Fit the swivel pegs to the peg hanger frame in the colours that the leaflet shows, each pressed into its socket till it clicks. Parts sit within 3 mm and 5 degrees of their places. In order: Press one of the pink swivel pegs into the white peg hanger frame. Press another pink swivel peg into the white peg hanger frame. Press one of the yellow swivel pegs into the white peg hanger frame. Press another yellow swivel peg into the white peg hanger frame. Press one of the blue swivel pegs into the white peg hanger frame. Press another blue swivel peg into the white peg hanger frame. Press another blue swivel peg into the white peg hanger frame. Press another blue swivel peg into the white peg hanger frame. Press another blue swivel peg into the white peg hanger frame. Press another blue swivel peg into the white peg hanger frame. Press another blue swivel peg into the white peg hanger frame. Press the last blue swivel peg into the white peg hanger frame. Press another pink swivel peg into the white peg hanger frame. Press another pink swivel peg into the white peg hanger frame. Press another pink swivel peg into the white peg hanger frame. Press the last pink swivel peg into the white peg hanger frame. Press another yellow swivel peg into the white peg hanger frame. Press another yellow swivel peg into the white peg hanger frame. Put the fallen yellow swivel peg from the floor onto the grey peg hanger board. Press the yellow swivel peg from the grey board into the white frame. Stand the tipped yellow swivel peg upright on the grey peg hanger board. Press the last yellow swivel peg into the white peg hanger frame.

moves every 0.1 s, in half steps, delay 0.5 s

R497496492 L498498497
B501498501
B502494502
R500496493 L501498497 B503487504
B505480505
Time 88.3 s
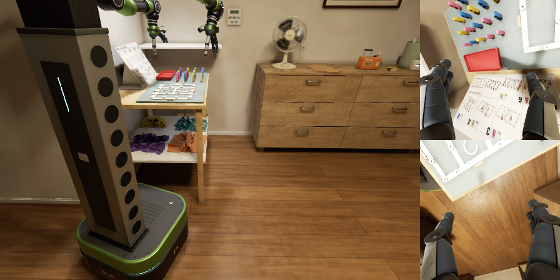C529 R499542602500600500537500593126t500425646i512574647m488574647e481456540 L414542654518588544467548419126t500575645i512426647m488426647e378478563

B508474507
B510468509
B511462511
B513457513
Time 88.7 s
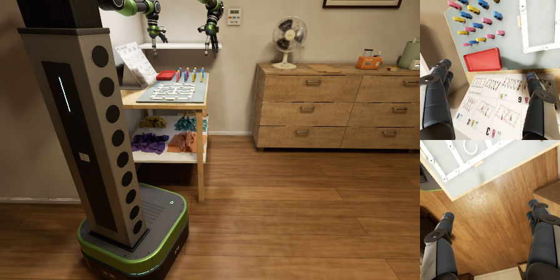C529 R500542602500600500537500593126t500425646i512574647m488574647e483455541 L415542654518588544468548418126t500575645i512426647m488426647e380478563

B515452514
B516447515
B517443516
B518440517
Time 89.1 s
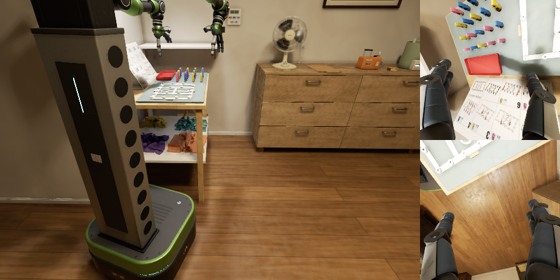C529 R512542603500600500534500594126t500425646i512574647m488574647e496455542 L425542653517588545470548417126t500575645i512426647m488426647e391478561

B519437518
B520434519
B521432520
B521432520
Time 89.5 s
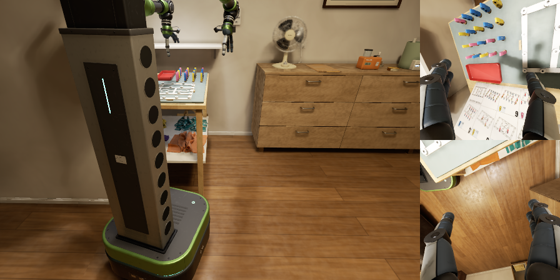C529 R526542606500600500531500595126t500425646i512574647m488574647e510455543 L437542652515588545473548416126t500575645i512426647m488426647e405478559

B521431520
B521431520
B521431520
B521432520
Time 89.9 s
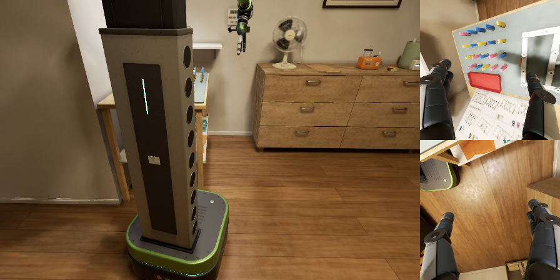C529 R547542611500600500525500597126t500425646i512574647m488574647e534455547 L456542652512588546478548415126t500575645i512426647m488426647e428478557

B520434519
B519437518
B518440518
B517443517
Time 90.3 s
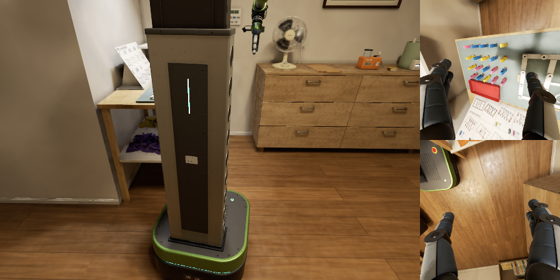C529 R569542617500600500519500598126t500425646i512574647m488574647e560455553 L476542653509588547483548414126t500575645i512426647m488426647e454478557

B516447515
B515452514
B513457513
B511463511
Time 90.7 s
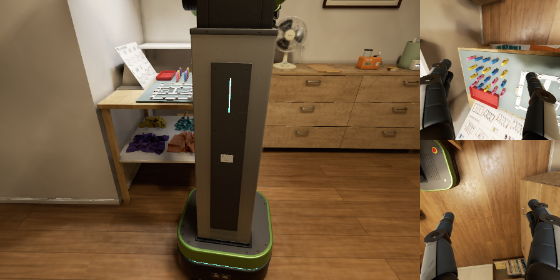C529 R590542625500600500514500599126t500425646i512574647m488574647e584455560 L495542655506588547488548413126t500575645i512426647m488426647e478478557

B509468509
B507474507
B506480506
B504487504
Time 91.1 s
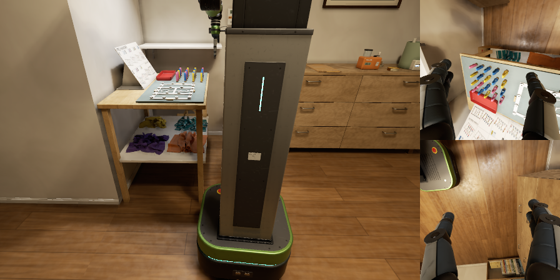C529 R606542631500600500509500600126t500425646i512574647m488574647e604455567 L509542657504588548492548413126t500575645i512426647m488426647e498478559

B502493502
hold
hold
hold
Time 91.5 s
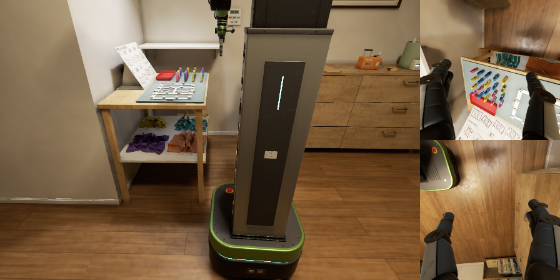C529 R615543635500600500507500600126t500425646i512574647m488574647e616456571 L518542659503588548494548412126t500575645i512426647m488426647e510478560

hold
hold
L499498498
R495496493500498500500 L483494497503506501500
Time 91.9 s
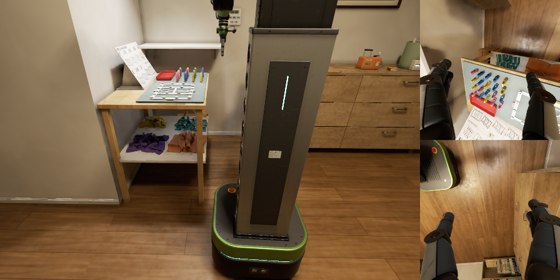C529 R617542636500600500506500600126t500425646i512574647m488574647e619456572 L519542659503588548495548412126t500575645i512426647m488426647e513478561

R487496492 L459492494507514500500
R476494490502494499500 L424486489510526500500
R466494489502492499500 L394482481513534501500
R460494488501492497500 L377476470514540503500
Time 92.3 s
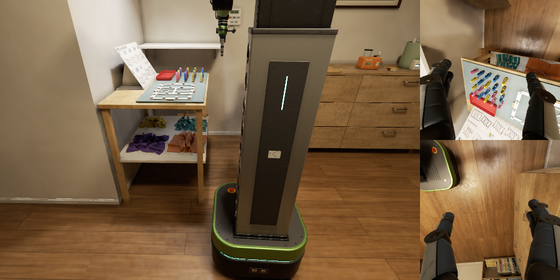C529 R616542636500600500506500600126t500425646i512574647m488574647e618455572 L519542659503588548495548412126t500575645i512426647m488426647e513478561

R460496488499492498500 L372476459515544504500
R462496490499492498500 L373476446513544508500
R462496490500490500500 L376474437512544511500
R462496490502490499500 L383474425509542513500
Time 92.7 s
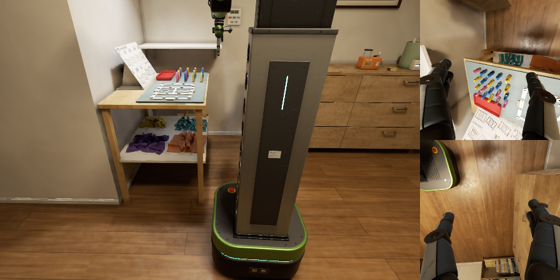C529 R614542636500600500503500600126t500425646i512574647m488574647e617457572 L509540658509586551484552416126t500575645i512426647m488426647e508481557

R462494487502490499500 L387474417507540514500
R462496487501490497500 L393476408504540517500
R464496486501492497500 L399478402502538518500
R462496487499492498500 L405478398500538517500
